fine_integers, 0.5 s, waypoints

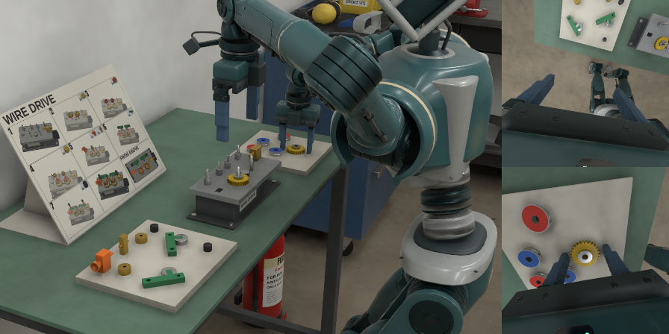R 410 -335 13, 0 0 -100, -99 -12 0, 63. L 286 303 320, 0 0 -100, 0 -100 0, 110. Base. Camera -234 1415 791, 37 -83 -41, -91 -42 3
41002,-33487,1299,23451,-20891,-31,6252,28610,30284,32028,31413,11,13,11000,0,0,0

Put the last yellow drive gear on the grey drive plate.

40998,-33489,1297,23457,-20892,-24,3757,28611,30286,32026,31414,11,12,11000,0,-2,-1
